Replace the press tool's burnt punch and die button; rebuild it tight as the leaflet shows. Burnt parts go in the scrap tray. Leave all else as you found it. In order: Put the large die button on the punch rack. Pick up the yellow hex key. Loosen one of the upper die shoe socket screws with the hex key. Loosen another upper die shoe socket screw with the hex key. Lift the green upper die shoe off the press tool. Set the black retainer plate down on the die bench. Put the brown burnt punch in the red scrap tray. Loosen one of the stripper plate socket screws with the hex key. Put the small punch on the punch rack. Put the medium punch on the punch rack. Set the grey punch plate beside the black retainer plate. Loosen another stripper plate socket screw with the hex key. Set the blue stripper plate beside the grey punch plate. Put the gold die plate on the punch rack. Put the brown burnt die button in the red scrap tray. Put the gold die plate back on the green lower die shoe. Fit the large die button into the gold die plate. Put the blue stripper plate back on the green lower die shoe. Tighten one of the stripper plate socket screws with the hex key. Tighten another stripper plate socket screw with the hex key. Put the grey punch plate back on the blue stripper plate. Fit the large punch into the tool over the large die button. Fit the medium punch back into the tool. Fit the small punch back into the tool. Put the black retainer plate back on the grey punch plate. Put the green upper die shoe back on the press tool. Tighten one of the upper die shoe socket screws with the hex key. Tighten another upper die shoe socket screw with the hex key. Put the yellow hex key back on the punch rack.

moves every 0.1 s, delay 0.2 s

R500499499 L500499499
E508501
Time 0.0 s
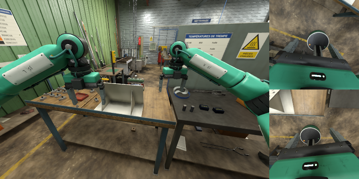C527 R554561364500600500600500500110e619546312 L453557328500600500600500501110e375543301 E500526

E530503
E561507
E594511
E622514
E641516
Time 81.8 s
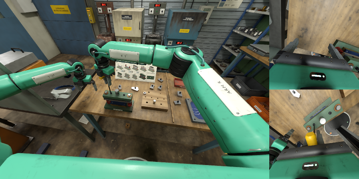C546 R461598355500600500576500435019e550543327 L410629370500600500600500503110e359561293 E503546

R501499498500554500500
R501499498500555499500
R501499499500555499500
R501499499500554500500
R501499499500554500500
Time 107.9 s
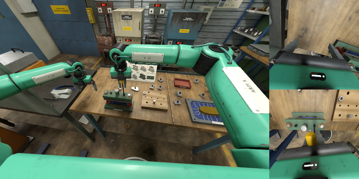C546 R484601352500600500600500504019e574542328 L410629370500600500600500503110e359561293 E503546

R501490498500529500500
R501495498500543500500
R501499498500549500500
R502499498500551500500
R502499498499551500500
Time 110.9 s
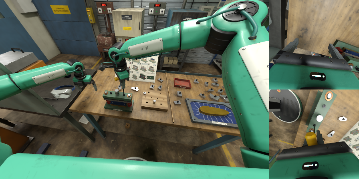C546 R484600352500600501456499590019e567516320 L410629370500600500600500503110e359561293 E503546

hold
hold
R501501499500478500500
R501501499500457501500
R501501500500448501500
R501501500500447501500
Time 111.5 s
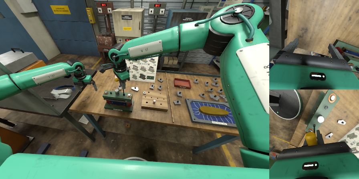C546 R484601352501600501438500578019e567517321 L410629370500600500600500503110e359561293 E503546

R500501500500446501500
R500501500500446501500e502515505
R501501500501447501500
R501501500501446501500
R501501500501447501500
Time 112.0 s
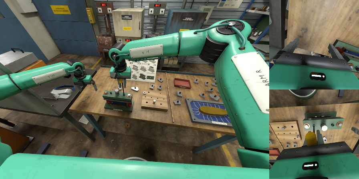C546 R484601352500600500400500493019e570525324 L410629370500600500600500503110e359561293 E503546

R501501500501447501500
R501501500501446501500
R500501500501446501500
R500501500501447502500e502511503
R500501500501447502500
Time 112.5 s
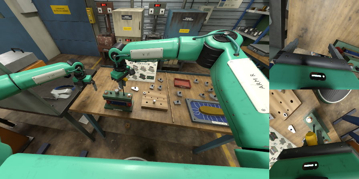C546 R484601352501600499450500413019e572532326 L410629370500600500600500503110e359561293 E503546

R500501500501447502500
R500500500501446502500
R499500499500446502500
R500500499500446502500e501509502
R500500498500447501500
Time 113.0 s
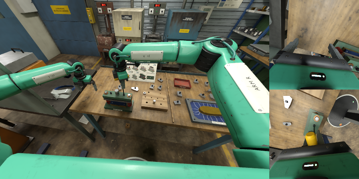C546 R484601352501600500544500410019e573537327 L410629370500600500600500503110e359561293 E503546

R500500498500447501500
R500500498500447501500
R501500498500451501500
R501500498500469501500
R501500499500488500500
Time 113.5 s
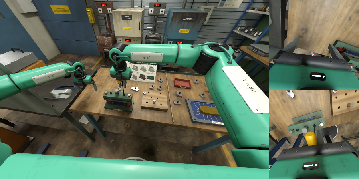C546 R484601352500600501599500485019e573541327 L410629370500600500600500503110e359561293 E503546

hold
R501500499500500500500
R501500499500501501500
R502495499500506501500
R501490499500514500500
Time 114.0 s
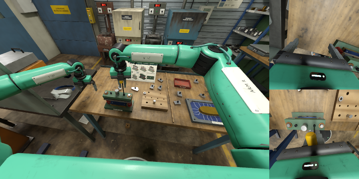C546 R484601352500600501600500504019e573542328 L410629370500600500600500503110e359561293 E503546

R501490498500529500500
R501495497500543500500e498489498
R502499498500550500500e498490498
R501499499500551500500
R501499498499551500500
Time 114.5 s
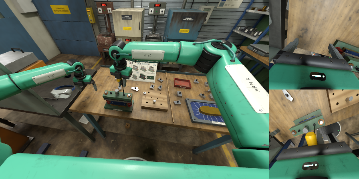C546 R484598352500600501590500456019e574539327 L410629370500600500600500503110e359561293 E503546

R502499498499551500500
R502499498500551500500
R501499498500552500500
R501499498500552500500
R501499499500551500500
